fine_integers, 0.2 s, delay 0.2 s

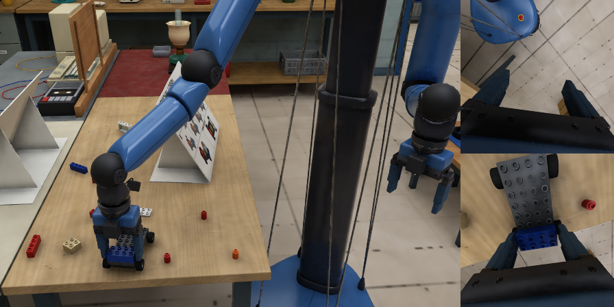R 590 -348 48, 0 1 -100, -34 94 0, 71. L 293 240 199, 0 0 -100, 39 92 0, 94. Base. Camera 1166 196 737, -79 -37 -49, -42 91 1
58977,-34849,4795,-5355,30935,75,7136,29293,23958,19913,-6237,-30763,44,9400,0,0,0

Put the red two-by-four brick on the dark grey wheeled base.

59020,-34914,4937,-5354,30926,33,7732,29289,23965,19936,-6238,-30766,42,9400,-11,2,1
